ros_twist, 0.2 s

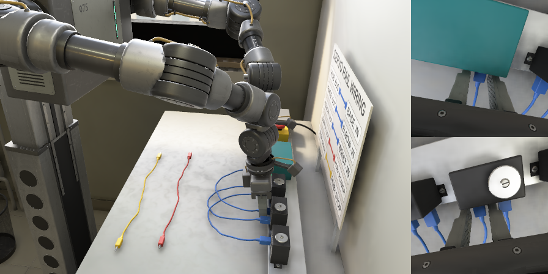R 598 -87 45, 14 1 -99, 14 -99 0, 25. L 573 108 45, 14 2 -99, 14 -99 0, 25. Base. Camera 656 -846 681, -24 84 -50, 96 28 1

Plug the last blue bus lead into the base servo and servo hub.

right_twist: {linear: {x: -0.018, y: -0.002, z: 0.033}, angular: {x: 0.00, y: 0.00, z: 0.00}}
right_gripper: {position: 0.025}
left_twist: {linear: {x: -0.022, y: -0.003, z: 0.036}, angular: {x: 0.00, y: 0.00, z: 0.00}}
left_gripper: {position: 0.025}
cmd_vel: {linear: {x: 0.000, y: 0.000}, angular: {z: 0.00}}
